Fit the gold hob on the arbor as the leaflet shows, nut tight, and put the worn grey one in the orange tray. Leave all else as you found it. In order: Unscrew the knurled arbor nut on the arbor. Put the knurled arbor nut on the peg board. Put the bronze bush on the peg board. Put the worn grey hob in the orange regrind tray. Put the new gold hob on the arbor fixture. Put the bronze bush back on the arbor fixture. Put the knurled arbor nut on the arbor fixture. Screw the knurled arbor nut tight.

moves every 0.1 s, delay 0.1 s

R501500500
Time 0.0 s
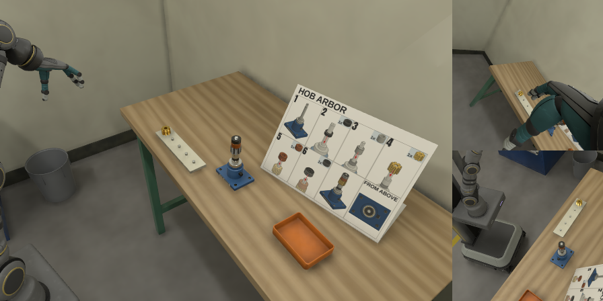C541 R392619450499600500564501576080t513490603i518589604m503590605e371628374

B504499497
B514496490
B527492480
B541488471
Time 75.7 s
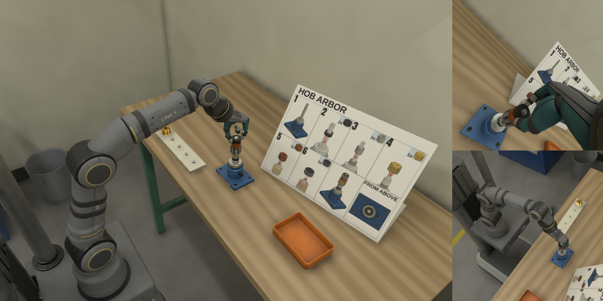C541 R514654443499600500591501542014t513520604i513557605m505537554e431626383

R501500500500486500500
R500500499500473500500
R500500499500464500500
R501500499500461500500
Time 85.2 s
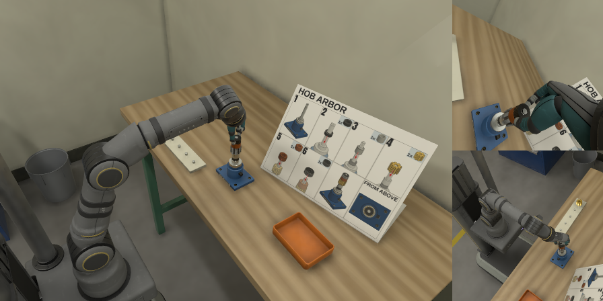C541 R513654443500600498537502593014t514520605i512557605m505537553e438628383

R501500499500474501500
R500500499500486501500
hold
hold
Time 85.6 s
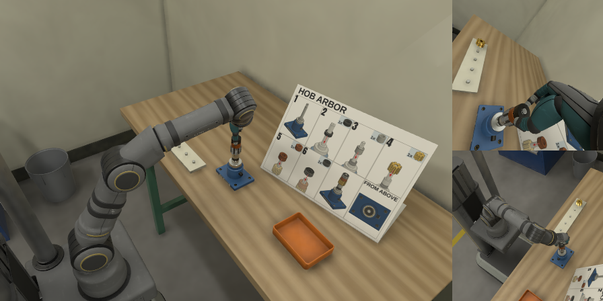C541 R513654444500600498509502600014t514520605i512557605m505537553e446632386

R501500500500500500500
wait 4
R500499500
hold
R501498500
hold
R501498500
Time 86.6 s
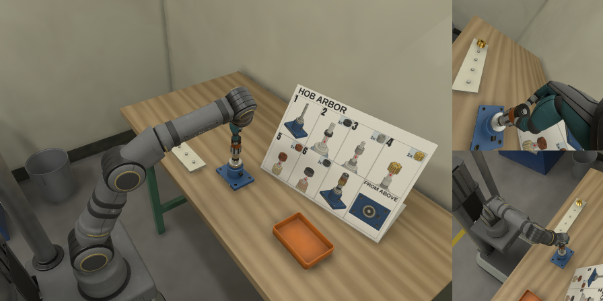C541 R513654444500600498509502600014t514520605i512557605m505537553e447632386

R500500500
Rt498510498i502490498
hold
hold
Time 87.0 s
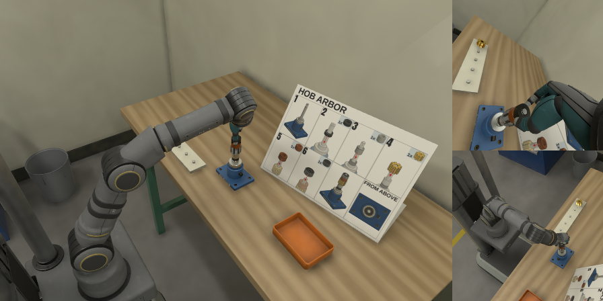C541 R513654444500600498509502600014t514520605i512557605m505537553e447632386

hold
hold
hold
hold
hold
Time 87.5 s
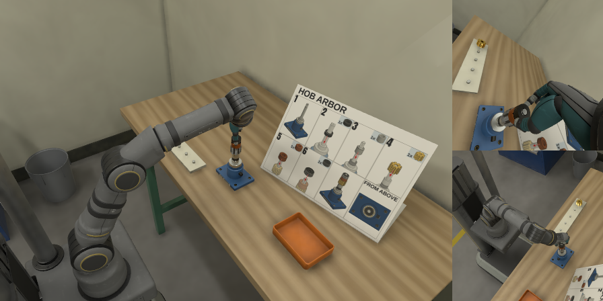C541 R513654444500600498509502600016t513519605i512558605m505537553e447632386

Rt501511498i501491498
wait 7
Rt500505499i500495499
Rt500499500i500499500
Ri500501500
Rt500499500i500502500
Rt500498500i500502500
Rt500497500i500503500
Rt500496500i500504500m500499504
Rt500497500m500499506
Rt500499500m500499506
Rm500500505
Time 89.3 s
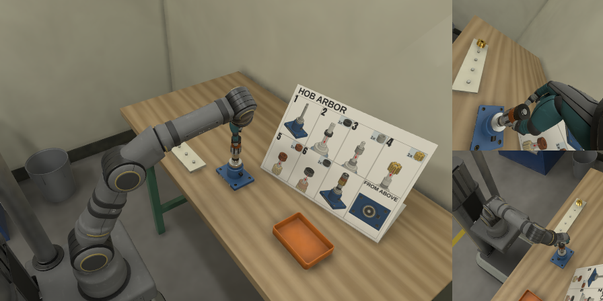C541 R513654444500600498509502600022t513515605i512563605m505536557e447632386

Rm500500504
hold
hold
R500500500500507500500
R500500500500519500500
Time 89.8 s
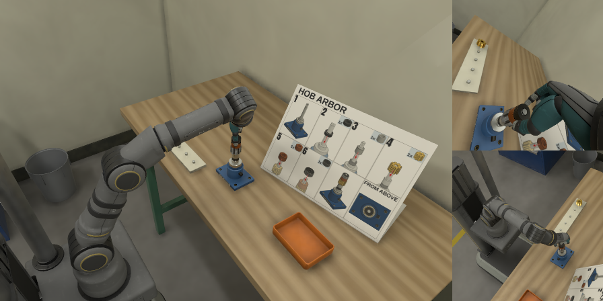C541 R513654444500600498509502600022t513515605i512563605m505536562e447632386

R500500500500531500500
R500499499500538500500m500500501
R500499499500540499500
R500499499500540499500
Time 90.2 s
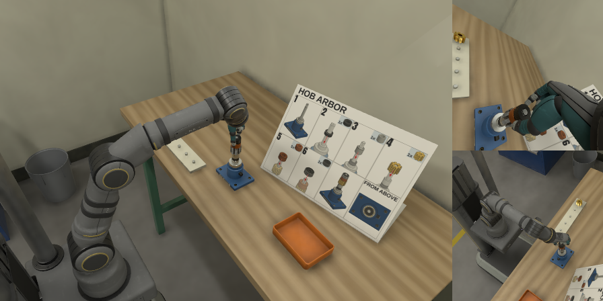C541 R513654444499600498537502593022t513515605i512563605m505536562e439628384

R501499500500539499500
R501499500500539499500
R501500500501540499500
R501499500501533499500
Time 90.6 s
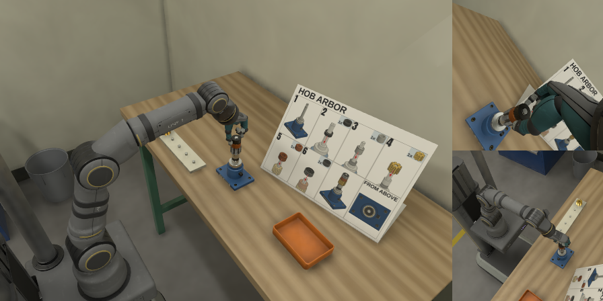C541 R513654443499600498574502567022t513515605i513563605m505536563e432626382

R501500500501521499500
R501499500500509500500
hold
hold
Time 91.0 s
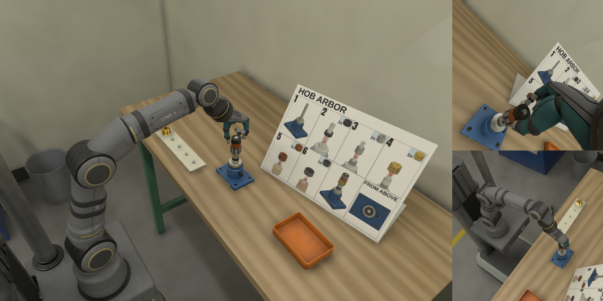C541 R514654443500600499591501542022t513515605i513563605m505536563e430626383

hold
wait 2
Rt500506500i500494500
hold
Rt500506500i500494500
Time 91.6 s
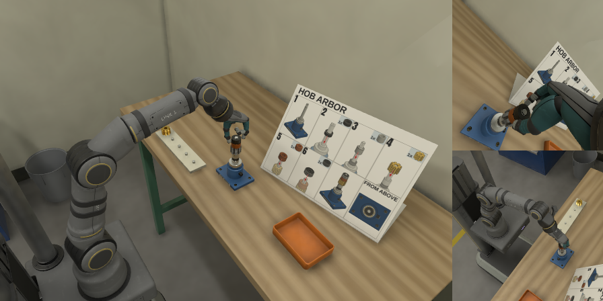C541 R514654443499600499591501542018t513517605i513561606m505536563e431626383

Rt500501500i500494500
Rt500503499i500497499
Rt500508498i501493498m500500498
Rt501512497i502490497m500500497
hold
Rm500500497
Rm500500497
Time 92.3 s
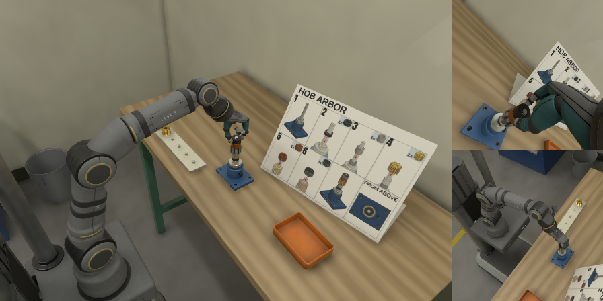C541 R514654443499600499591501542014t513520605i513557605m506536560e431626383

hold
Rm500500497
hold
hold
R501500501500493500500m500500498
